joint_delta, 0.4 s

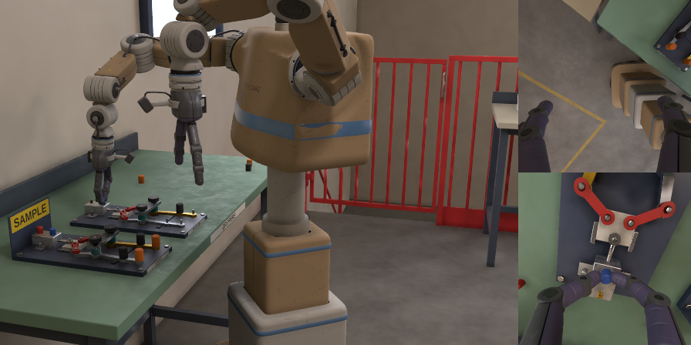R joints 93 29 -115 87 -68 -1 84, 431 -285 919, 5 -7 -100, 44 90 -4, 10, tips 0 -12 145, 0 15 146. L joints 143 41 -128 117 -74 33 -112, 338 315 1153, 0 0 -100, 0 -100 0, 126, tips 0 75 146, 0 -74 147. Torso joints 591. Base. Camera 628 1453 1472, -34 -90 -27, -93 35 0

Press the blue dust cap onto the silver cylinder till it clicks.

R508504504508492502504527t500484500i500514500 L502502501504499500502500 B500500500
